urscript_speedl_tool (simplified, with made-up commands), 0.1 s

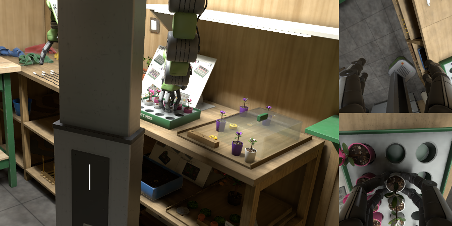R 43 582 1725, 0 100 0, -64 1 -77, 21, tips 19 -18 146, 18 19 146, -18 18 146, -18 -18 146. L -480 397 1730, 0 100 0, 94 0 35, 126, tips 18 74 147, 18 -74 147, -18 -74 147, -18 74 147. Base. Camera 1473, 3 33 94, 100 -8 0

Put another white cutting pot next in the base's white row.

right: speedl(in_tool([-0.004, 0.004, 0.004, 0.00, 0.00, 0.00]), a=5)
right: rq_move(206)
right: set_thumb([0.002, -0.012, 0.003])
right: set_index([0.000, 0.014, 0.002])
right: set_middle([0.000, 0.014, 0.003])
right: set_ring([0.000, -0.014, 0.004])
left: speedl(in_tool([0.000, 0.000, 0.000, 0.00, 0.00, 0.00]), a=5)
left: rq_move(0)
left: set_thumb([0.000, 0.000, 0.000])
left: set_index([0.000, 0.000, 0.000])
left: set_middle([0.000, 0.000, 0.000])
left: set_ring([0.000, 0.000, 0.000])
set_base([0.000, 0.000, 0.00])
